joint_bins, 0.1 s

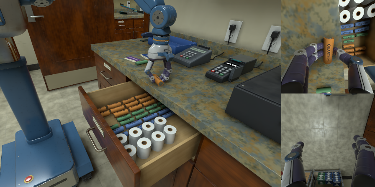R joints 120 0 67 0 -53 -90, 659 -225 234, 0 0 -100, 0 100 0, 126, tips 0 -75 146, 12 74 147, -12 74 147. L joints 123 40 65 -25 -53 56, 571 534 210, 0 0 -100, -24 -97 0, 19, tips 0 18 145, 12 -17 146, -12 -17 146. Torso joints 755. Camera 1020 143 503, -70 48 -52, 55 83 3

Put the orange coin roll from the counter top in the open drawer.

128 128 128 128 128 128 255 128 128 128 128 128 128 128 128 128 128 128 128 128 128 128 8 128 128 128 128 128 128 128 128 128 128
